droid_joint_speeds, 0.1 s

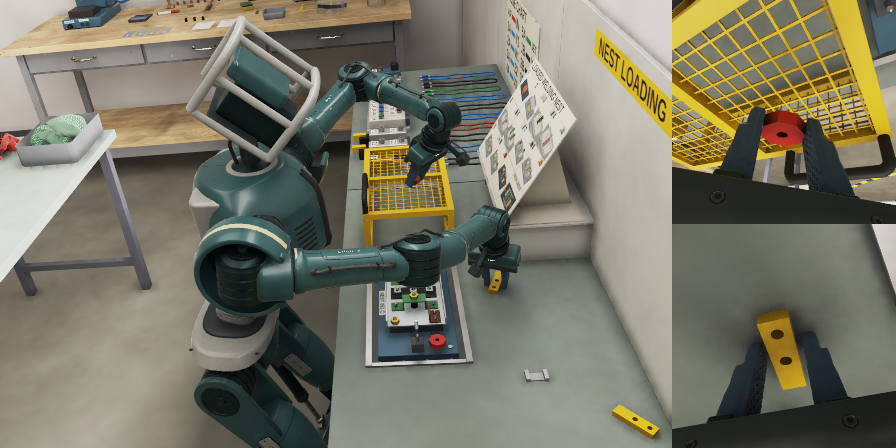R joints 82 -14 -105 47 -84 61 -11, 517 158 14, 8 24 -97, -95 32 0, 31. L joints 120 63 -117 114 107 -112 10, 332 348 199, -35 28 -89, -62 -78 0, 32. Torso joints 380. Base. Camera 381 -1114 986, -15 84 -52, 99 11 -11

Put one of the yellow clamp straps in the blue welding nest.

[0.00, 0.00, 0.00, 0.00, 0.00, 0.00, 0.00, 0.98, 0.00, 0.00, 0.00, 0.00, 0.00, 0.00, 0.00, 1.00, 0.000, 0.000, 0.000, 0.00]
